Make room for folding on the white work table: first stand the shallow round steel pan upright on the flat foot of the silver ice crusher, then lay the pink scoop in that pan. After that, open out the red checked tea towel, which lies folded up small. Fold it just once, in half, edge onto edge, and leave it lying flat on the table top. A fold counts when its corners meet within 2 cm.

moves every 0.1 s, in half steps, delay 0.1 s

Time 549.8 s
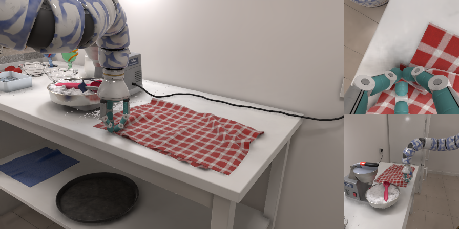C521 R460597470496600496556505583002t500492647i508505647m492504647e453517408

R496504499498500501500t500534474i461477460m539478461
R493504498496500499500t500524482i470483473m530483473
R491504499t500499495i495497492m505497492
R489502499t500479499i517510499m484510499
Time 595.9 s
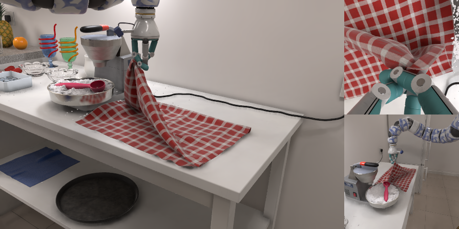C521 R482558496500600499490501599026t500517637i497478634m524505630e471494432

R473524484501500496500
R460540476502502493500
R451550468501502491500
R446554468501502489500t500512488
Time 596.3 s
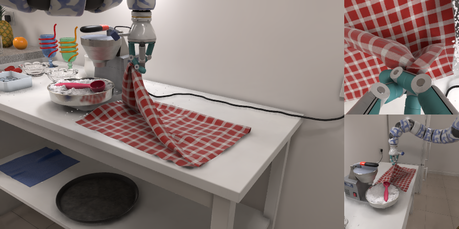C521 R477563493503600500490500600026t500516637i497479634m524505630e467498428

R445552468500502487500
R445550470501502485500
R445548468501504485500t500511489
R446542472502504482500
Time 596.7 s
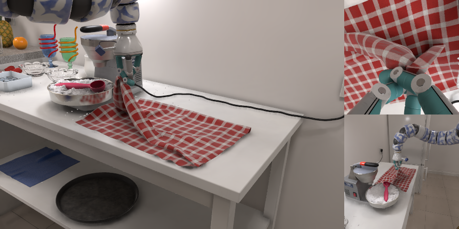C521 R470571488510599500491501600027t500517636i497478634m524505630e461502422

R445540475502504480500e445542475
R448538478501506478500
R449534480501506478500
R453532480501506478500
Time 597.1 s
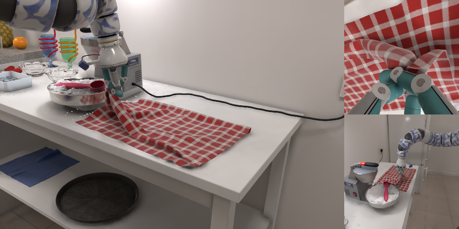C521 R462578484522598500494501600027t500517637i497478634m524505630e452508419

R460528482502506480500
R467524484502506482500
R469522483503506484500t500512488
R469522485503506484500
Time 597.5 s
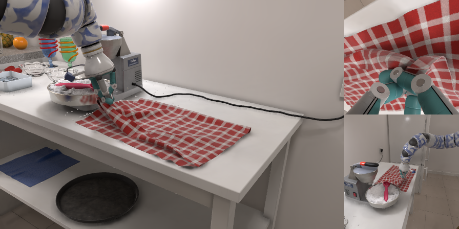C521 R455583481533594500498500600027t500517636i497478634m525505630e446512417

R470520487503506484500m503479488
R468520488503506484500t500510489
R468520486503506484500
R469522485503506484500
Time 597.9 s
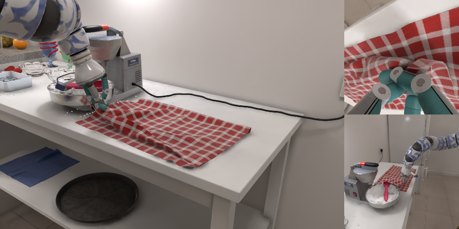C521 R451587479542591501502498600027t500517636i497478634m525505630e441514416

R471522489502504487500
R473522490502504489500
R473522490502504489500t500511489
R473524490502504489500
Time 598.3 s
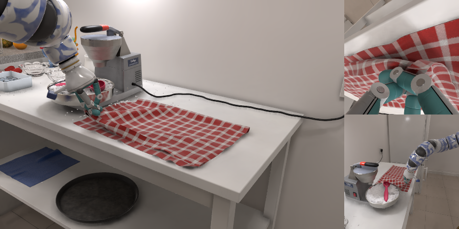C521 R447590477548588501503497600027t500516636i496478634m525505630e437518417

R473524490501504489500
R481518494
R489508498501502496500t500510490
R496502499
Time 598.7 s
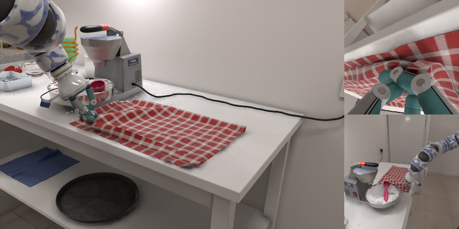C521 R444593476553585501505496600027t500517636i497478634m525505630e435520418

hold
hold
Rt500511489
Rt500510490i475503481m503482489
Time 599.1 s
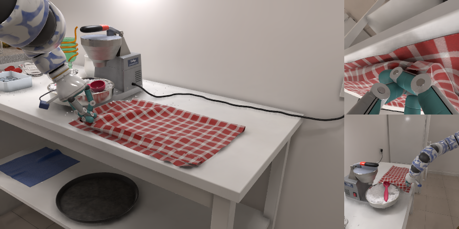C521 R444594476553585501505495600027t500517637i496478634m525505630e435520418

R499498503t500496499i487510493m492489500
Rt500471509i510522508m469501513
R498498505t500456511i527530512m453511517
R498500505t500460511i528534511m451514517
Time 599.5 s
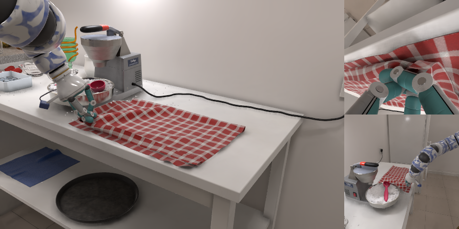C521 R444593476553585501505495600019t500510637i505478636m519505631e435520418

R498500507t500472505i523533505m455515512
Rt500476504i490505499m502493500
R498498505t500467505i466486486m531479485
Rt500459498i501503501m498499500
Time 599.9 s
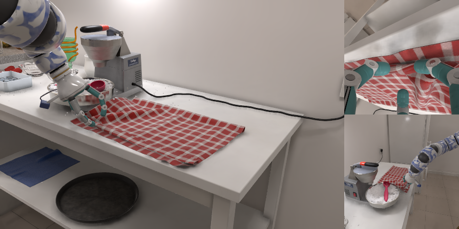C521 R444594477553585501505495600038t500464650i519511645m481512646e435521419

Rt500484495
Rt500506496i519511505m482511505
R498498501t500515499
R498496501t500513500
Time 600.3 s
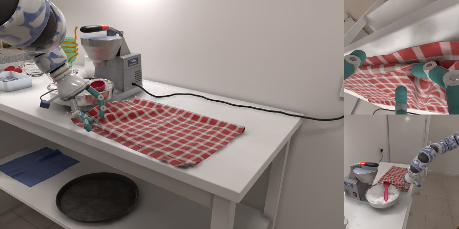C521 R444594477553585501505495600058t500445647i524514646m476513646e435521419

Rt500511499
R497496499t500512499m499501500
R497496499t500512500
R498494501t500511500
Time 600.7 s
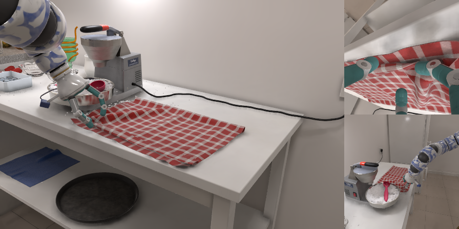C521 R444593477553585501505495600050t500460646i526515646m474515646e435520419

Rt500509498i485492495m515492495
R498496501t500499500i500501500m500500501
Rt500501501i503502501m497502501
hold
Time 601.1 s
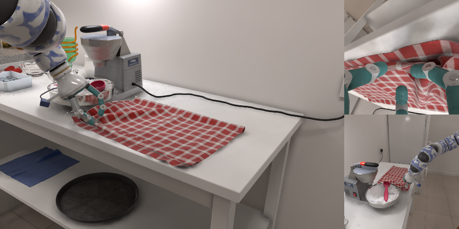C521 R444592477553585501505495600038t500468646i521512645m479512646e435520419

hold
hold
hold
R498498501
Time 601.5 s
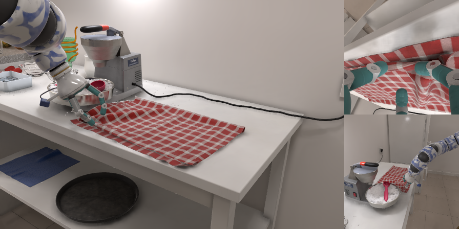C521 R444592477553585501505495600044t500470647i525515646m474515647e435520419

hold
hold
hold
hold
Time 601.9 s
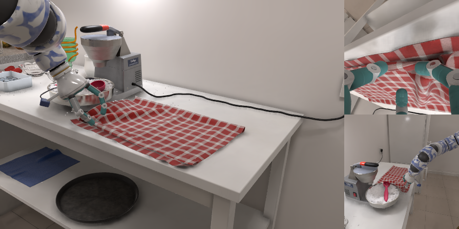C521 R444592477553585501505495600044t500470647i525515646m474515647e435520419

hold
hold
hold
hold
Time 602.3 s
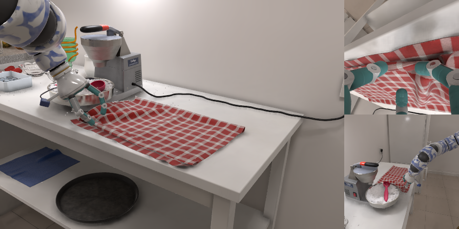C521 R444592477553585501505495600044t500470647i525515646m474515647e435520419

hold
hold
hold
hold
